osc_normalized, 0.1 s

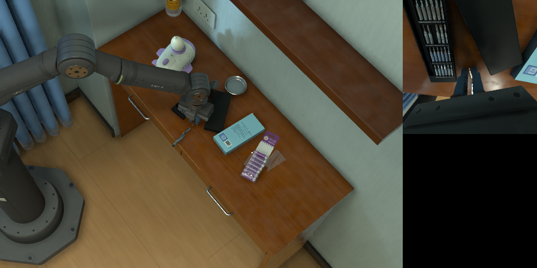R 188 -705 12, 0 0 -100, -36 -93 0, 12. Camera -712 -754 1701, 45 1 -89, 11 -99 4

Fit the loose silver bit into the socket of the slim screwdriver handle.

[0.000, 0.000, 0.000, 0.000, 0.000, 0.000, 0.83]
